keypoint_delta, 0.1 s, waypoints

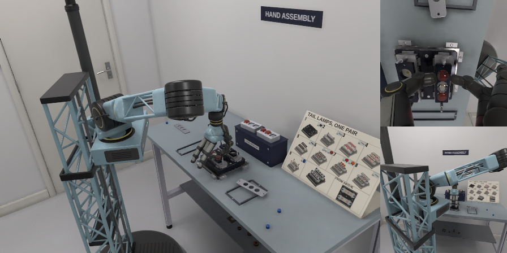R 49 854 1319, -2 100 -2, -86 -3 -51, 28, tips 0 -27 157, 30 120 161, 0 24 160, -30 120 160. Base. Camera 936, -5 46 89, 99 10 0

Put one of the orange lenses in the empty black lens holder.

R500498500504501502496500498t500500500i500503497m500500500r500503497 B500500500
